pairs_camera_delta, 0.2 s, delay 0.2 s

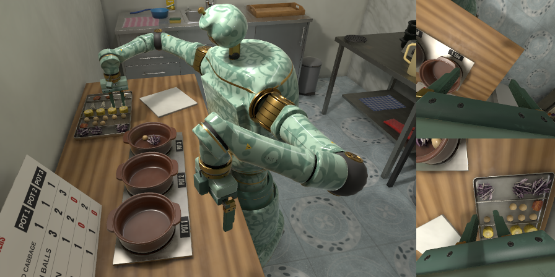R -412 -160 1339, 1 81 59, -94 21 -27, 33. L 17 161 688, 1 80 60, 45 53 -72, 110. Base. Camera 794, -1 -80 -60

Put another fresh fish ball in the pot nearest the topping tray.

R: position x=-52 y=+3 z=+70 rotation rx=+0.6 ry=+6.7 rz=+5.2 | L: position x=+0 y=+0 z=+0 | base forward=+0 left=+0 turn_left=+0.0
